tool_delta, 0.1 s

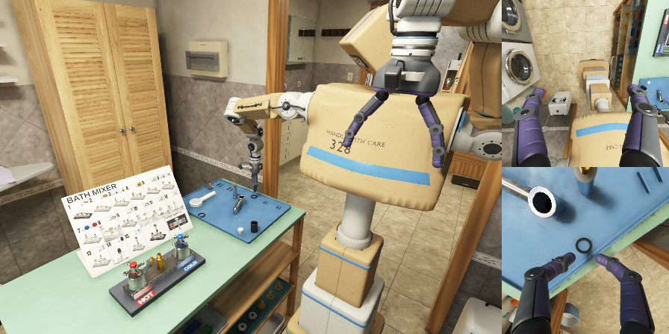R 27 694 1306, 0 100 0, -14 0 99, 30, tips 0 -24 146, 0 23 146. L 244 163 454, -1 100 -1, -78 0 62, 126, tips 0 75 146, 0 -74 147. Base. Camera 759, 0 40 91, 100 -1 0

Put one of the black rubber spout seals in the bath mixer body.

R502499500t500500500i500501500 L503500501500500500500 B500500500
